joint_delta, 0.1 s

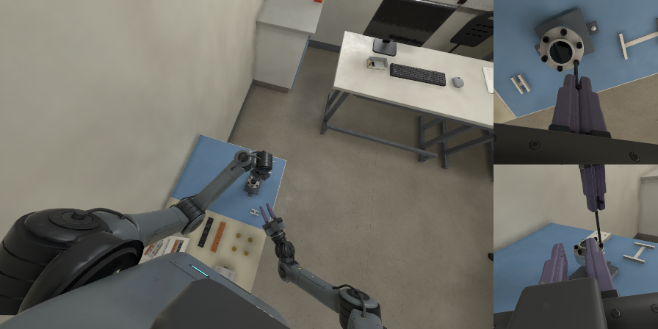R joints 21 25 -117 64 68 18 55, 308 -20 181, 61 79 0, 79 -61 0, 24. L joints 10 -4 -13 80 -52 -93 -46, 433 72 192, -1 0 -100, 92 -38 -1, 4. Torso joints 728. Base. Camera 207 25 1013, 29 16 -94, 47 -88 0

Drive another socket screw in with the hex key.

L480508475527626501657496 B500500500
